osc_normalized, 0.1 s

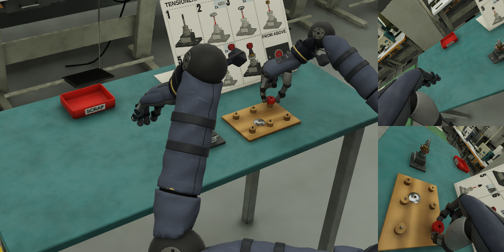R 698 -253 37, 3 8 -100, 60 80 8, 12, tips 16 28 124, 17 64 126, 7 45 63, -10 43 55, -22 42 50. L 562 241 228, 0 0 -100, -100 0 0, 96, tips 15 12 123, 21 -106 124, 4 -106 125, -13 -107 122, -28 -104 102. Base. Camera -95 804 852, 60 -56 -58, -67 -74 3

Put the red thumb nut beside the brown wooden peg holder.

[0.000, 0.000, 0.000, 0.000, 0.000, 0.000, 0.68, 0.000, -0.011, 0.000, 0.005, 0.011, 0.000, 0.000, 0.000, 0.000, 0.000, 0.000, 0.000, 0.000, 0.000, 0.000, 0.000, 0.000, 0.000, 0.000, 0.000, 0.000, -1.00, 0.000, 0.000, 0.000, 0.000, 0.000, 0.000, 0.000, 0.000, 0.000, 0.000, 0.000, 0.000, 0.000, 0.000, 0.000, 0.000, 0.000, 0.000]
